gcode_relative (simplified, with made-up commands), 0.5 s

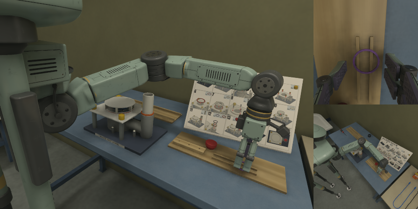R 540 -485 897, 0 1 -100, -100 0 0, 62. Base. Camera -25 -473 1252, 81 46 -37, 52 -85 7

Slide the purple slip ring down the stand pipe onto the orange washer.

G91 G1 X-0.7 Y-1.2 Z-7.0
